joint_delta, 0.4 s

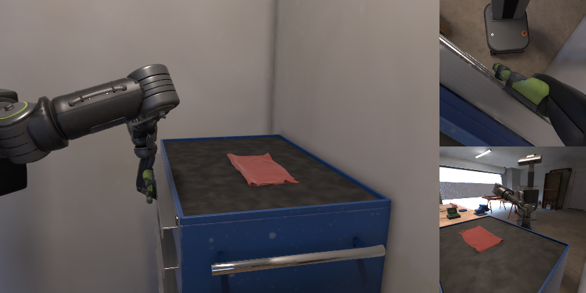R joints 115 41 52 106 -86 -68 -69, 462 -140 22, 45 -56 -70, -44 54 -72, 0, tips 83 65 75, 24 58 112, 5 40 88, -12 37 87, -30 74 99. Torso joints 763. Camera -303 -831 428, 81 53 -25, 54 -84 0

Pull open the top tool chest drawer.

R517494512535505484537501t500500500i500500500m500500501r500500501l503500500 T499
